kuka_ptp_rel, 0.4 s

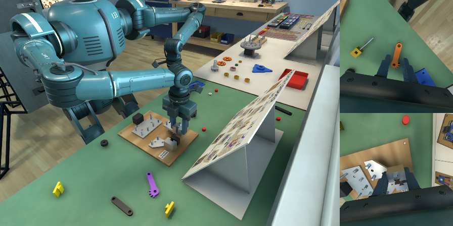R joints 86 15 -96 80 -93 83 -23, 491 -24 884, -1 0 -100, 100 -2 -1, 39. L joints 92 58 -110 137 -103 77 -70, 301 200 872, 0 0 -100, -50 87 0, 30. Torso joints 381. Base. Camera 796 -446 1352, -50 61 -61, 79 62 -2

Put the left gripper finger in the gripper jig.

R: PTP_REL {A1 -0.89, A2 -0.85, A3 -0.48, A4 -1.26, A5 -0.65, A6 -0.84, A7 -1.07}
R: GRIP(26.3)
L: PTP_REL {A1 -0.01, A2 0.06, A3 -0.01, A4 -0.01, A5 -0.01, A6 -0.03, A7 -0.07}
